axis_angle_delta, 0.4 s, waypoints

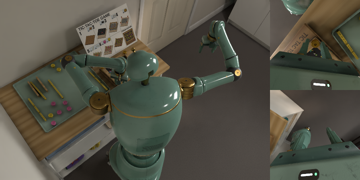R 405 -510 204, 0 0 -100, -17 -99 0, 75. L 356 85 58, 0 0 -100, 48 88 0, 38. Base. Camera -499 257 1386, 50 -17 -85, -23 -97 5

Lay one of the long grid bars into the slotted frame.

right position: 0.0 0.0 0.0
left position: 0.0 0.3 2.1; rotation: 0.13 -0.15 0.98 3.4
base: 0.0 0.0 0.0
